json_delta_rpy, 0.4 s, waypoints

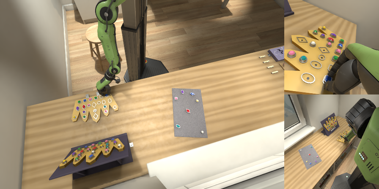R -144 -549 27, 12 -20 -97, -84 -54 1, 4, tips 16 32 125, 16 60 126, 7 43 68, -10 41 60. Base. Camera 202 -855 882, -12 40 -91, 96 29 0

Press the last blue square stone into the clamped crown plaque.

{"arm": {"position": {"x": 2.7, "y": -1.7, "z": 13.8}, "rotation": {"roll": -0.1, "pitch": 0.3, "yaw": 1.5}, "grip": 0.06, "thumb": {"thumb_x": 0.2, "thumb_y": -1.7, "thumb_z": 0.0}, "index": {"index_x": -0.3, "index_y": 1.7, "index_z": -0.2}, "middle": {"middle_x": 0.0, "middle_y": -0.5, "middle_z": 0.0}, "ring": {"ring_x": 0.0, "ring_y": 0.0, "ring_z": -0.4}}, "base": {"forward": -0.1, "left": 0.0, "turn_left": 0.0}}
